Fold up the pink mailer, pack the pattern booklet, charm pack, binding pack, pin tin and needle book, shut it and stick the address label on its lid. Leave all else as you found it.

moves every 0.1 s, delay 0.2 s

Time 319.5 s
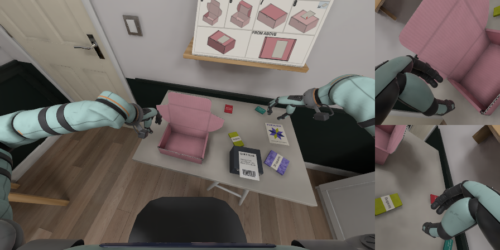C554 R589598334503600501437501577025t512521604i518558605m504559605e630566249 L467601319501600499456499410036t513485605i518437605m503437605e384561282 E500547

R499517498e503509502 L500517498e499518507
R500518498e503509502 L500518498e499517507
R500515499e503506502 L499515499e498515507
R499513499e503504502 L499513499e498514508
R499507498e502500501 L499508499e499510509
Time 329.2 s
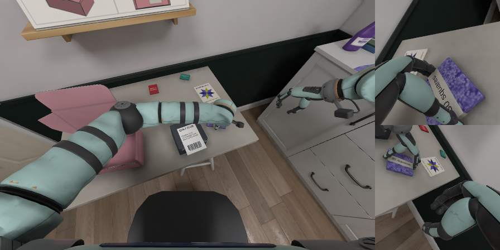C559 R589591322502600501437501577025t512521604i518558605m504559605e633547237 L534627331501600501481501402081t513512603i518410604m503411605e456572297 E500547

hold
Lt500493502m500504500
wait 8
L499496499
L499493499
L499489499
L499487499
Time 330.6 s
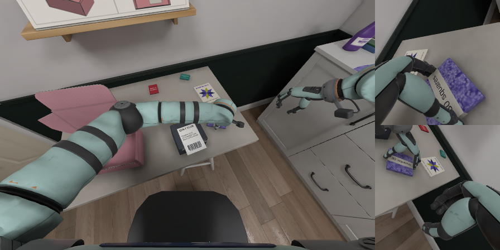C559 R589591322502600501437501577025t512521604i518558605m504559605e633547237 L534627331501600500481501402081t513511603i518410604m503412605e456572297 E500547

L499485499
L499482498
L499479498
L498480499e500488504
L498486500
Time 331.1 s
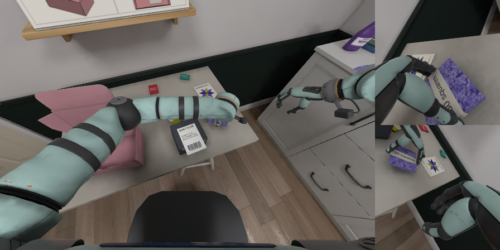C559 R589591322502600501437501577025t512521604i518558605m504559605e633547237 L534619331501600501481501402081t513511603i518410604m503412605e455569298 E500547

hold
hold
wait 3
L499498498
hold
hold
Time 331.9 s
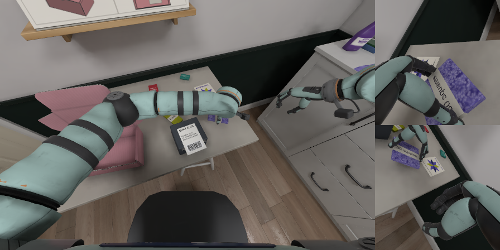C559 R589591322502600501437501577025t512521604i518558605m504559605e633547237 L534615331501600501481501402081t513511603i518410604m503412605e455566299 E500547

R510500506500493500500 L499485499
R520502513500487500500 L500472499
R523503515500485500500 L501471496
R523503515501484499500 L502475491
R521503514501484499500 L505481482500499500500
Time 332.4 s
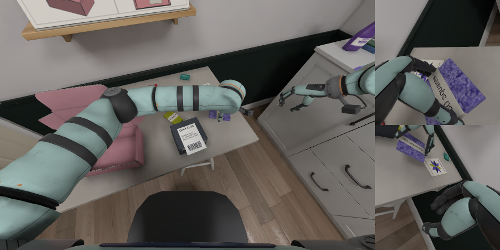C559 R595592326502600501427501568025t512521604i518558605m504559605e632552240 L534607331501600501481501402081t513511603i518410604m503412605e455563300 E500547

R521502514500485499500 L509486475
R522502514500485499500 L510488472
R522502514501484499500 L510489472500499500500
R522502515501485499500 L510489472
R520502513500486499500 L509490474
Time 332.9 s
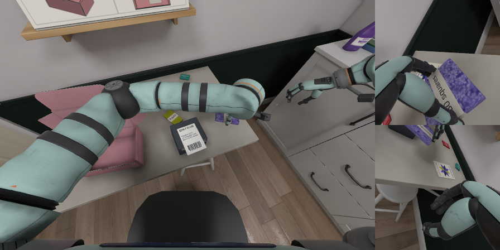C559 R607595334501600502410500543025t512521604i518559605m504559605e627560253 L539599320501600501482501402081t513511603i518410604m503412605e458558300 E500547

R511500507500491499500 L505493483
hold
hold
R499498498
hold
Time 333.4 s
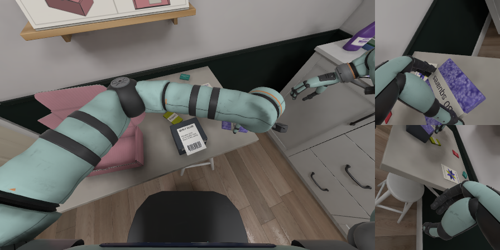C559 R614596339501600503404500526025t512521604i518559605m504559605e621561265 L542596311501600501483501402081t513511603i518410604m503412605e463555299 E500547

L499499499500499500500
hold
R499497498 L499498499
hold
hold
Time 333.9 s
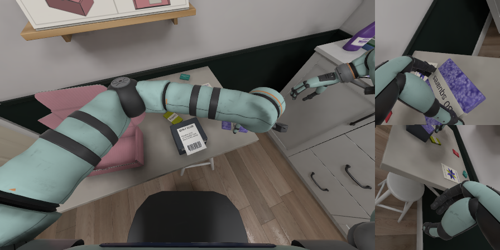C559 R614596339501600503404500527025t512521604i518559605m504559605e621561265 L542596311501600501483501401081t513511603i518410604m503412605e464555299 E500547

hold
B500499503
B501498511
B502495523
B503492535
B504491546
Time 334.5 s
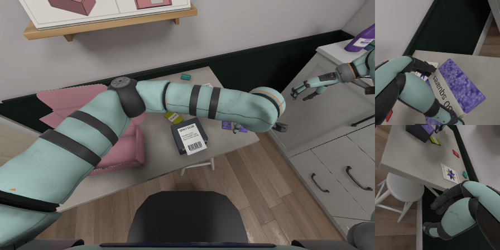C559 R614596339501600503404500527025t512521604i518559605m504559605e621561265 L542596311501600501483501401081t513511603i518410604m503412605e464555299 E500547

B504489555
B505487562
B506486568
B506485573
B506484575
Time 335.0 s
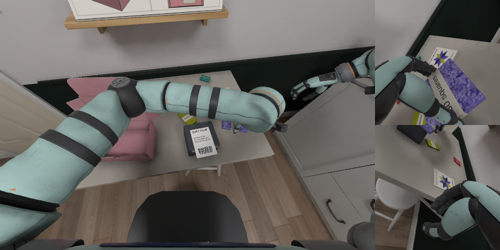C559 R614596339501600503404500527025t512521604i518559605m504559605e621560268 L542596311501600501483501401081t513511603i518410604m503412605e462555298 E500547

B506484574
B506485572
B506486568
B505488562
B504489553
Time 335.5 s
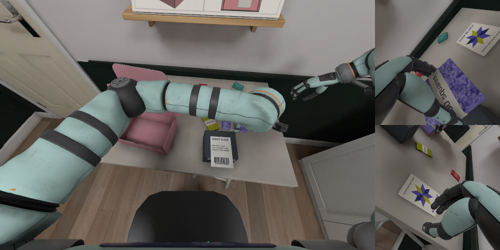C559 R614596339501600503404500527025t512521604i518559605m504559605e621560265 L542596311501600501483501401081t513511603i518410604m503412605e463555299 E500547

B504491543
B503493533
B502496521
B501498509
hold
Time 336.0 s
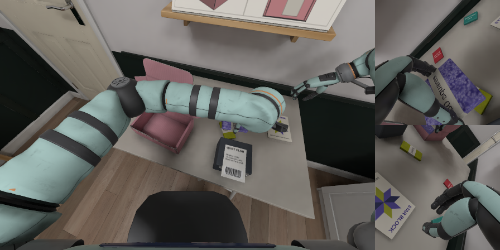C560 R614596339501600502404500527025t512521604i518559605m504559605e621560264 L542596311501600501483501401081t513511603i518410604m503412605e463555299 E500547

R499498498
hold
hold
hold
Rt500498500i500502500
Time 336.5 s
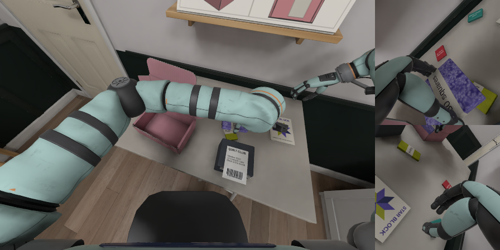C559 R614596339501600503404500527025t512521604i518559605m504559605e621561265 L542596311501600501483501401081t513511603i518410604m503412605e464555299 E500547

Rt500488502i500515500m500507501
Rt500470499i500533495m500525499
Rt499458490i500540489m500540492 Li499503501m501504501
Rt500463486i500534487m500542486
Rt500476486i500522488
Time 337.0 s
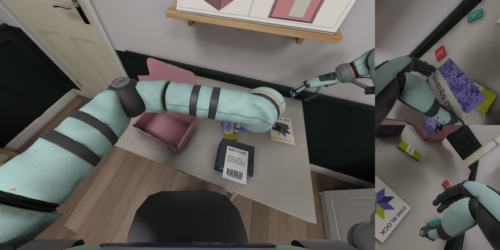C559 R614596339501600503404500527050t512508606i518574605m504568606e621561265 L542596311501600501483501401081t513511603i518410604m503412605e464555299 E500547

Rt501489492m500514492
Rt501495495m500505496
hold
R499502499t500504504i500494505m500493505 L498498495500503500500
R498510499t500510508i500488509m500488509 L497498487500511500500
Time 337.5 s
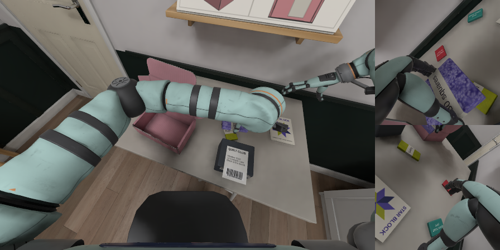C559 R614596339501600503404500527080t513470591i518610590m503610592e621560265 L542596311501600501483501401081t513511603i517410604m504412605e464555299 E500547

R498516499t500511508i500487509m500488509 L495499481500516500500
R498518499t500508505i500487508m500488508 L495499479500517500500
R497518500t500505503i500488507m500488506 L495498479500517500500
R497517500t500503502i500489505m500488504 L496498479500517500500
R498517500500501500500t500504502i500488503m500488502 L496498479499518500500
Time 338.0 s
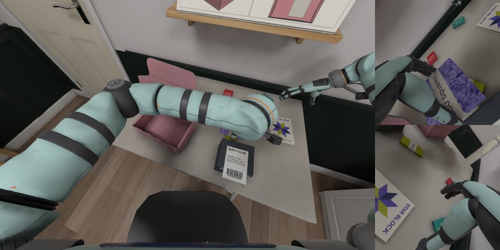C559 R614603339501600503404500527080t513480598i518597600m504598601e620564265 L541596304501600501463501407081t513511603i517410604m504412605e459557300 E500547

R498518499t500506503i500490501m500490501 L495499479499518500500
R498514499t500508504i500491501m500488501 L496499483499514500500
Rt500510503i500494500m500488500 L498499491
R499499499501500499500t500511502i500494500m500495500 L499499497500501500500
Rt500509501i500495500m500495500
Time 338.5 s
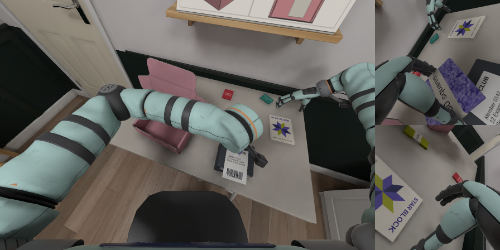C559 R614613340501600502404500528079t513487602i518580605m504580605e618569266 L539596294501600500436501423081t513511603i517410604m504412605e453561300 E500547

Rt500511500i500495500 L499498499
Rt500504501i500497500m500499500
Rt500515500i500489499m500494499
R498497499t500504500i500499500m500500499
Rm500501500 L498498499
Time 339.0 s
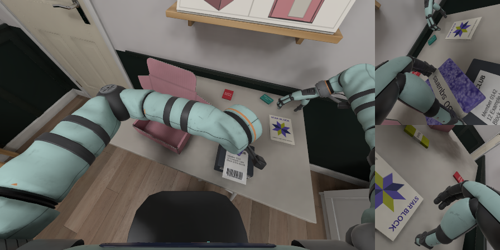C559 R614614340502600503404501528056t513502605i518571605m504571606e618569265 L539596293501600500435501424081t513511603i517410604m504412605e453561300 E500547

R498498499t500499500
hold
hold
R499512497 Lt499494502i501503501m499504501
R500524495
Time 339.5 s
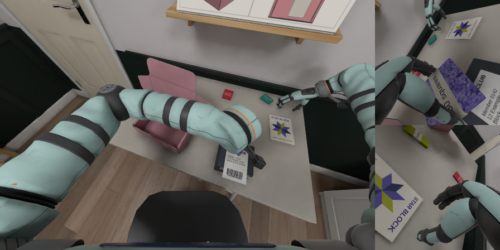C559 R613614340502600503404501528050t513507605i518570605m504571605e618569265 L538596293501600500435501424081t513511603i517410604m504412605e453561301 E500547

R500523496500499500500
R498516498500500500500
R497508496500504500500
R496502491500506500500
R494499482500504500500
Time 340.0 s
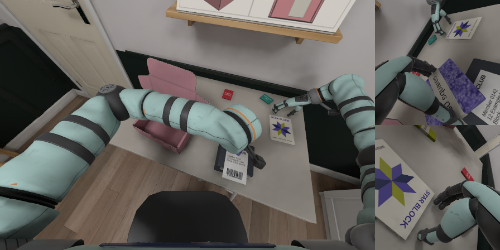C559 R613624339501600503404500528050t513508605i518570605m504571605e616574266 L538596293501600500435500424081t512511603i518411604m503412606e453561300 E500547

R492499474500502500500
R491499472500501500500 Lt501493502
R492499473500501500500t500500499
R492499473
R492499472500501501500
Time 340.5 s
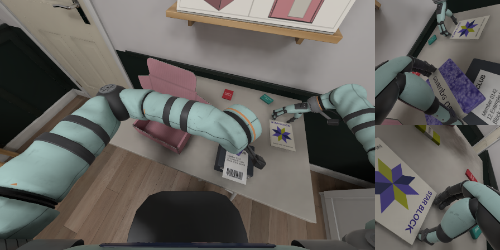C559 R610625330502600503406501534050t513508605i518570605m504571605e623575252 L538596293501600500435501424081t512511603i518411604m503412606e453561301 E500547

R492499471
R492499471499501500500m500499500
R491498472
R491498472
R491498472
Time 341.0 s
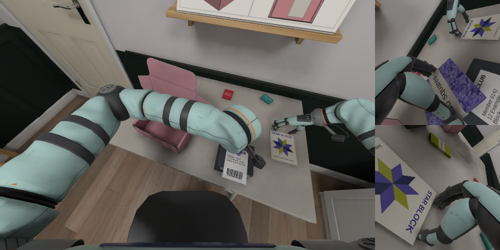C559 R606625315502600503407500536050t513508604i518570605m504571605e629573236 L538596293501600500435501424081t513511603i518410604m503412606e453561301 E500547

R491498472499501501500e504490478 L499499499t500495502i499505502m500504500
R492498472m500501500 Lt500495501m500504499
R492499473500501500500 Lt500499499i500506500m500502499
R492499475 Lt500500499i500503500m500504500
R492499478t500500501 Lt500500499i500502499m500505500
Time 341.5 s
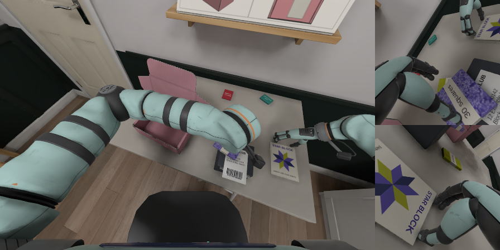C559 R602625300502600503407500538049t513508604i518570605m504570605e632567222 L538597294501600500435501424072t513502606i517416606m503418606e453562301 E500547

R494499483499501500500 Lt500497500i500503500
R496498488 Lt500496500m500505500
R497498493 Lt500496500i500504500m500505500
Lt500497500m500505500
Lt500497500i500503500m500505500
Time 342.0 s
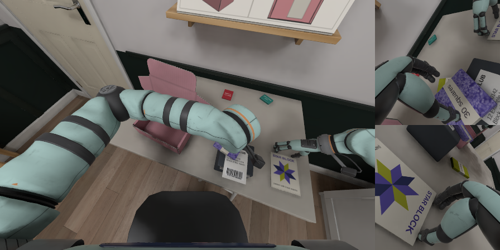C559 R599625290502600503408501539050t512508605i518570605m504571605e632565213 L538597294501600500435501424064t513499605i518422606m503424605e453562301 E500547

Lt500497500i500504500m500505500
Lt500497500m500505500
Lt500497500i500503500m500505500
Rt500501499 Lt500497500i500504500m500505500
Lt500497500i500504500m500505500
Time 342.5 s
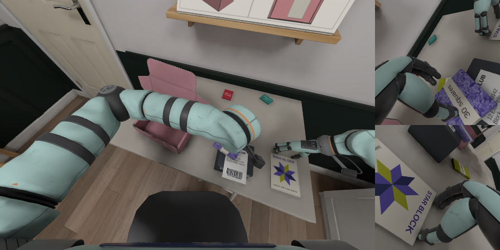C559 R598625289502600502408501539050t512508605i518570605m504571605e632565212 L538597294501600500435501424052t513494605i517427606m503432605e453562301 E500547

Lt500496500i500504500m500505500
Rt500499500 Li500504500m500505500
Lt500496500i500505500m500505500
Lt500496500i500505500m500505500
Lt499496500i500506500m500505500
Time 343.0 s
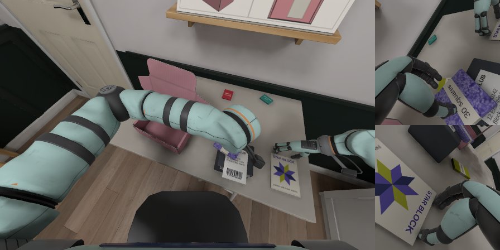C559 R598625289502600502408501539049t513509604i518570605m504571605e632565212 L538597294501600500435501424041t513490605i517433606m503439605e453562301 E500547

Lt499495500i500506500m500506500
Lt500495500i500506500m500506500
Lt500494500i500506500m500506500
Lt500494500i500506500m500506500
Lt500494500i500507500m500506500
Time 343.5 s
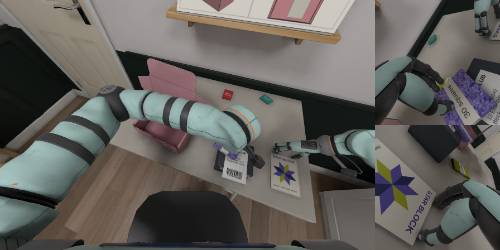C559 R598625289502600502408501539050t512508604i518570605m504571605e632565212 L538597294501600500435501424027t513484605i517441606m503448606e453562301 E500547

Lt500494500i500507500m500506500
Lt500494500i500507500m500505500
Lt500494499i500507499
Lt500494499i500507499
R500499499 Lt500494500
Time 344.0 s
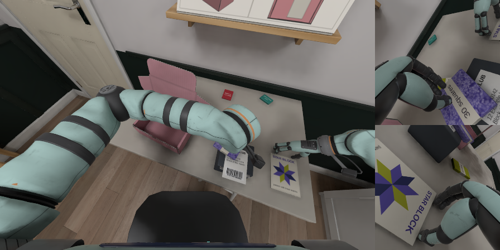C559 R598625289502600502408501539050t512508604i518570605m504571605e632565212 L538597294501600500435501424009t513475605i517451606m503456606e453562301 E500547

R500499500 B500501500
R501498502 Lt500496500 B499503498
R502498503500499500500 Lt500494499 B498504497
R502498503 Lt500496499i500502500m500502499 B498505496
R503499505501499500500 Lt501493497i500505498m500503498 B497507496
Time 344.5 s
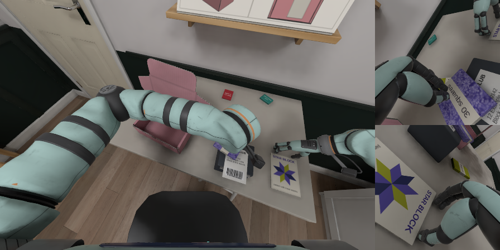C559 R599625290502600502408501539050t512508604i518570605m504571605e631565213 L538597294501600500435500424000t513468605i517458605m503458606e453562301 E500547

R504499507 Lt501494498 B497509495
R504498507500499500500 B497509494
R504498508500498500500 B496510493
R506498509 B495511492
R506498510500499499500 B495512492
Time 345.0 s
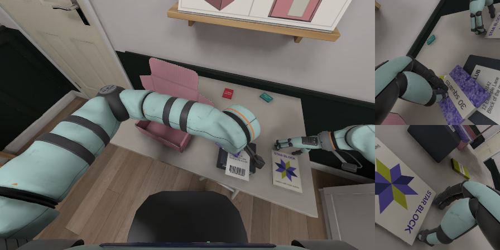C559 R601625294501600503407500537050t512507604i518570605m504571605e632566217 L538597294501600500435501424000t513465604i518458605m503460604e453562301 E500547

R507498510500498499500 B495513491
R507498511500498500500 B495514491
R507498512500498500500 B495515491
R507499513 B494515490
R506498513501498499500 B494515490
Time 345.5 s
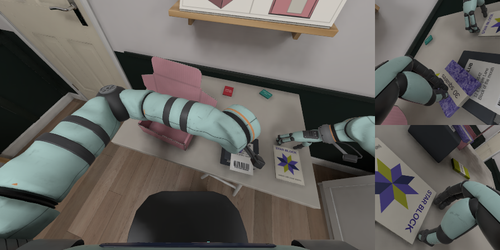C559 R605625300501600502406500534050t512508604i518570605m504571605e631567223 L538597294501600500435501424000t513465604i518458605m503460604e453562301 E500547

R507498512501498499500 B494515490
R507498513500498500500 B494515490
R507498513500498500500 B494515490
R506498513 B495515490
R506498512501498499500 B495514490
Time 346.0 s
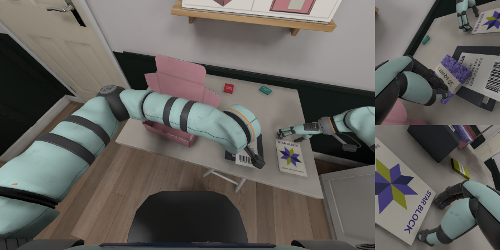C559 R609625307501600502405500530050t512508604i518570605m504571605e630570231 L538597294501600500435501424000t513465604i518458605m503460604e453562301 E500547

R506498512 B494514490
R506498511500498500500 B495513491
R505498510 B495512492
R504499511500499499500 B495512492
R504499509500499499500 B496511493
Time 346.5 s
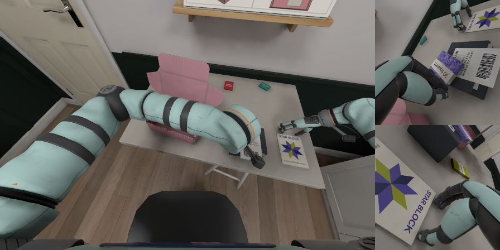C559 R613625315501600503403500526050t512508604i518570605m504571605e629572240 L538597294501600500435501424000t513465604i518458605m503460604e453562301 E500547

R503498508501499499500 L499498499 B497509494
R503498507501499500500 B497508494
R503498506500499500500 B497508495
R502498504500499500500 B498506496
R500498503 B498504497
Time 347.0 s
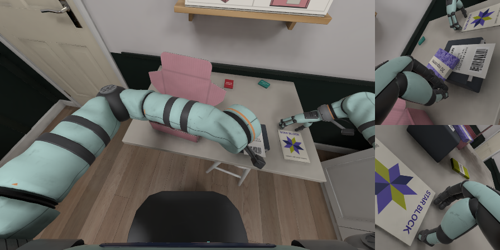C559 R616625320501600503403500524050t512507604i518570605m504571605e627573246 L539597294501600500435501424000t513465604i518458605m503460604e453562301 E500547

R500499502 B498503498
R500498501
R500498499 B500501500
hold
hold
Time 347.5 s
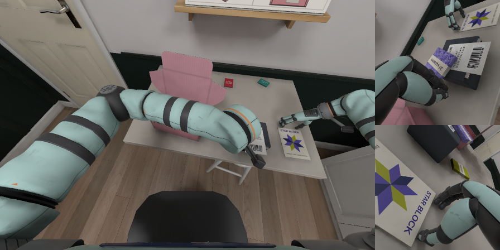C559 R617625322501600503403500523050t512507604i518570605m504571605e625573249 L539597294501600500435501424000t513465604i518458605m503460604e453562301 E500547

hold
hold
R500498499500497500500 L486497504500508500500t501497499i499502500m500499501
R500499499500495499500 L473496509500515500500t500510502i501489503m500488503
R498499493500498499500m500499500 L468496511500517500500t500528502i501473503m499469503
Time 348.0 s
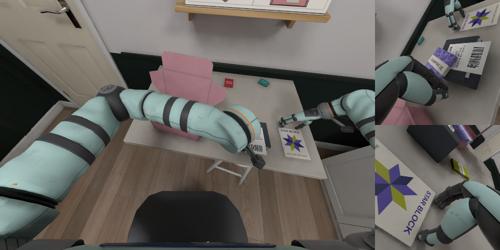C559 R617625322501600503403500523050t512507604i518570605m504571605e625573249 L538597293501600500435501424000t513465604i518458605m503460604e453562301 E500547

R497499484500502500500 L467496511500518500500t500536500i500467500m500463500
R498499477500503500500 L468496510500518500500i499474498m501473498
R497499474500502500500m500500501 L468496510500517500500i499484497m501485497
R496499473 L467497510500516501500i500489497
R496500473500501500500 L466498511500515501500i500492497e465505489
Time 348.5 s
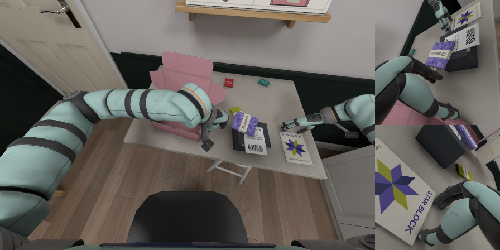C559 R617625316501600503402500522050t513508604i518570605m503570605e628572243 L522595299501600499414501449057t513497606i518429608m503424607e430566300 E500547

R496500473 L460499512500509500500i500494498
R495501472499501500500 L454499512i500496498
R494501472m500501500 L451499512i500496498
R494501474499501500500 L451499511i500496498
R496501480 L453499510i500496498e463496476
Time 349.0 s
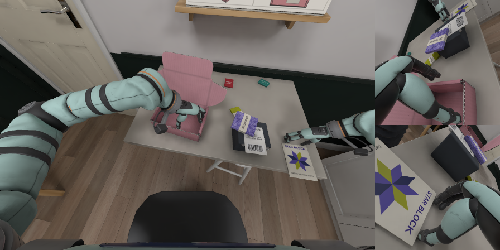C559 R615625301501600503403500524050t513508604i518570605m503570605e632568228 L498595307502600499405501467070t513503604i517422607m503418605e408567293 E500547

R497501486 L453499510i501496498e466496474
R499500496m501501501 L451499511i501497498e468494472
R501500503 L450499511i500497498
R501500503 L451499511499497501500i500497498
L453498510499493501500i500496498
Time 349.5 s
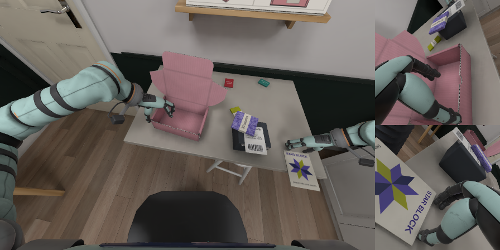C559 R613625295501600503403500525050t512508604i518570605m504571605e633566220 L472595313502600499405501467070t513503604i518422607m503418605e386564278 E500547

L455497510500488501500i500496498
L456497510500484501500i500496498
R500500500 L456497511500482501500i500496498
L456498512500482500500i500496498
Rm499501500 L456497512500482500500i500497498
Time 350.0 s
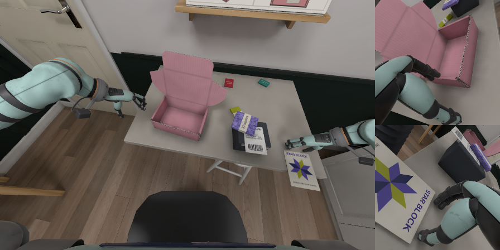C559 R614625295501600503403500525050t512508604i518570605m504571605e633566221 L446594320501600499414501449070t513503604i517422607m503418605e373557262 E500547

L455496511500482501500i501497498
Rm498501500 L456496509500482501500i501497498
L459496508500484501500i500496498
Rm499501501 L474497504500490501500i500496498
Li500496498
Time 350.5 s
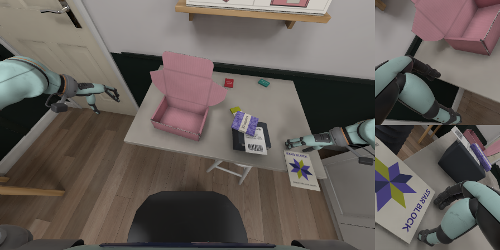C559 R614625295501600503403500525050t512508604i518570605m504571605e633566221 L424593325502600499434500425070t513503604i518422607m503418605e367546248 E500547

Li500496498
Li500496498
Li500497498
Li500497498
L501499499i501497498
Li501496498
Li500496498
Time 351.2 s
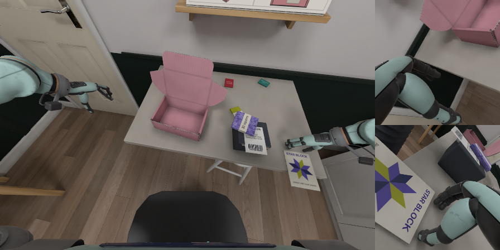C559 R614625295501600503403500525050t512508604i518570605m503571605e633566222 L417593327501600499441500419070t513503604i517422607m503418605e366543246 E500547

Li500496498
Li500496498
Li500497498
R499500501 Li500497498 B499500499
R498500506500499499500 Li500497498 B497500497
R496500511 L500499499i500496498 B495500494
R493500515500498500500 Li500496498 B492499490
R491500519500497500500m500502500 Li501496498 B490499487
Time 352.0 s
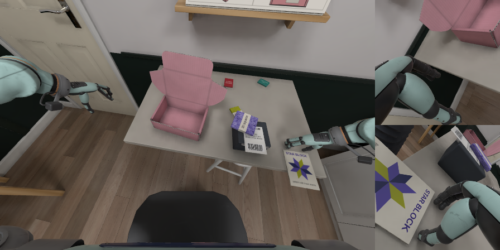C559 R613625296501600503403501524050t512508604i518570605m503570605e633566223 L418593327501600499441500419070t513503604i517422607m503418605e367543246 E500547

R489500523500497500500 Li501496498 B488499485
R487500525500497500500m501502501 Li500496498 B486499484
R486500526501497500500 Li500496498 B486498483
R486500525501497499500 Li500497498 B486498483
R487500525500497499500 Li500497498 B486499483
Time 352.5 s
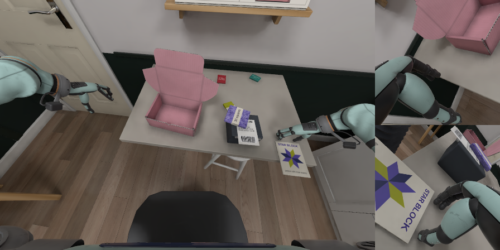C559 R608625308501600502402500519050t512508604i518570605m503571605e630570235 L418593326501600499441500419070t513503604i518422607m503418605e366543246 E500547

R487500522500497500500 Li500497498 B487499485
R488501518 Li500496498 B489499487
R491501514500498499500m500499500 Li500496498 B492499490
R494500510500498499500 Li501496498 B494500493
R497500506 Li501496498 B497500496
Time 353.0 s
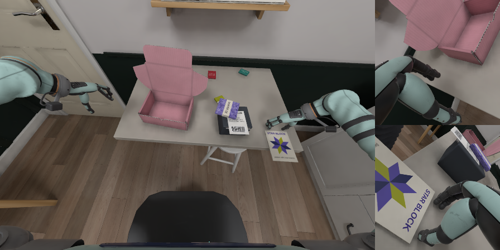C559 R600625321500600503401500514051t512508604i518570605m503572605e626575249 L418593327501600499441500419070t513503604i517422607m503418605e367543246 E500547

Li500497498
Li500497498
Rm500498500 Li500497498
Li500496498
Li500496498
